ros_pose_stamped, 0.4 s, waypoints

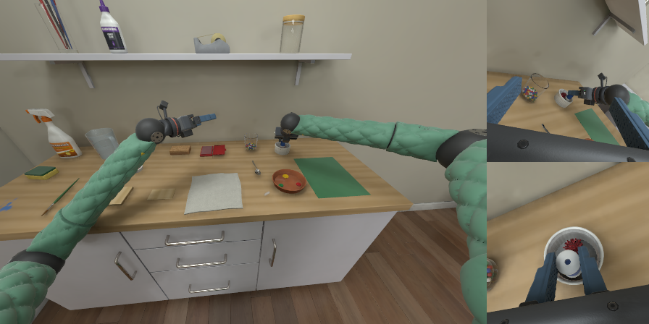R 956 -305 998, 68 -15 -72, -21 -98 0, 27. L 808 92 1177, 66 -75 -7, -65 -62 44, 110. Camera 152 -9 1406, 83 -7 -56, -9 -100 0
right_pose: {position: {x: 0.9560, y: -0.3053, z: 0.9979}, orientation: {x: 0.922, y: -0.099, z: 0.372, w: 0.039}}
right_gripper: {position: 0.0266}
left_pose: {position: {x: 0.8079, y: 0.0917, z: 1.1766}, orientation: {x: 0.719, y: -0.141, z: 0.542, w: 0.412}}
left_gripper: {position: 0.1100}

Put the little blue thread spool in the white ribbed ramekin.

right_pose: {position: {x: 0.9606, y: -0.3061, z: 0.9686}, orientation: {x: 0.922, y: -0.098, z: 0.373, w: 0.039}}
right_gripper: {position: 0.0186}
left_pose: {position: {x: 0.8077, y: 0.0916, z: 1.1767}, orientation: {x: 0.718, y: -0.141, z: 0.543, w: 0.412}}
